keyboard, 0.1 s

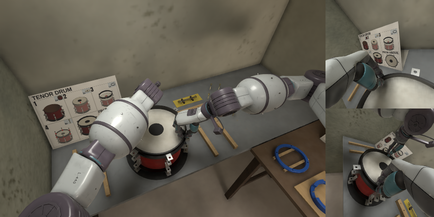R 95 675 446, 1 100 0, -95 0 32, 0, tips 22 51 153, 31 68 154, 6 70 154. L -157 675 530, 0 100 0, 95 0 -32, 0, tips 22 -48 153, 31 -66 155, 6 -68 151. Base. Camera 877, 0 75 66, 100 0 0

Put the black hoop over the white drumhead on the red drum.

R> f1 L> f1
